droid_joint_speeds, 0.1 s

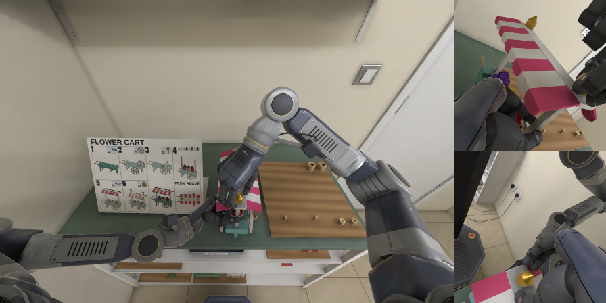R joints 25 82 -59 95 117 -101 -52, 344 -29 255, 0 0 -100, -65 76 0, 35, tips 15 22 125, 24 71 125, 6 72 125, -10 40 66, -21 39 59. L joints 60 73 -132 126 123 24 14, 346 -26 155, -8 -96 -26, -100 8 0, 0, tips 15 -34 124, 16 -54 126, 7 -45 63, -10 -43 56, -22 -42 51. Torso joints 540. Base. Head 0 41. Camera 117 0 609, 75 0 -66, 0 -100 0

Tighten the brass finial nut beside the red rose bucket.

[-0.16, 0.27, -0.39, -0.29, 0.35, -0.15, -0.85, 0.64, 0.000, 0.000, 0.000, 0.000, 0.000, 0.000, 0.000, 0.000, 0.000, 0.000, 0.000, 0.000, 0.000, 0.000, 0.000, 0.04, -0.10, -0.05, -0.06, -0.12, -0.03, 0.01, 1.00, 0.000, 0.000, 0.000, 0.000, 0.000, 0.000, 0.000, 0.000, 0.000, 0.000, 0.000, 0.000, 0.000, 0.000, 0.000, 0.027, 0.000, 0.000, 0.00, 0.00, 0.00]
